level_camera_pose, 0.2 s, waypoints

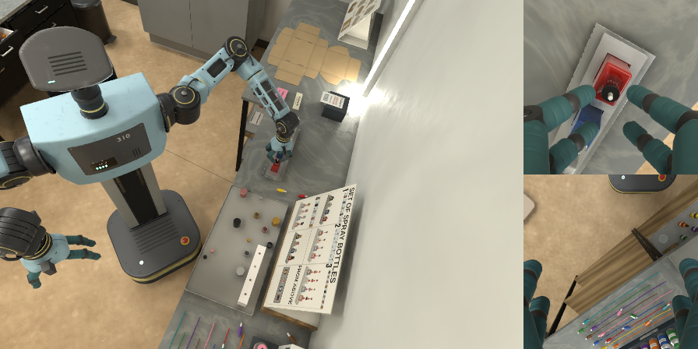R -369 799 189, 0 100 0, 85 0 52, 112, tips 19 -66 131, 19 66 131, -19 66 131, -19 -66 131. L 208 1097 734, 0 100 0, -99 0 -14, 25, tips 19 21 131, 19 -21 131, -19 -19 131, -19 19 131. Base. Camera 1198, 11 86 50, 99 -13 0
R408700297500600500585500552112t500500500i500500500m500500500r500500500 L552774434500600500401500486025t500500500i500500500m500500500r500500500 B500500500

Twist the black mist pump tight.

L550774433500600500428500430025m500499500r500501500
